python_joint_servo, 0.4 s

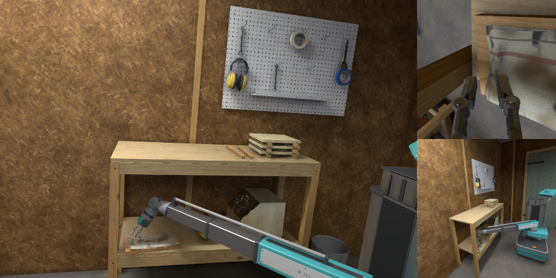R joints 48 229 236 29 -72 29, 787 -692 448, 56 7 -83, -82 -12 -56, 21. Torso joints 110. Camera 760 760 1242, -22 -96 -17, -97 21 8
arm.servo_j([0.843, 0.229, 0.236, 0.510, -1.249, 0.503])
arm.gripper.move(0.021)
torso.move(0.110)

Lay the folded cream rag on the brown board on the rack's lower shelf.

arm.servo_j([0.879, 0.191, 0.197, 0.686, -1.189, 0.412])
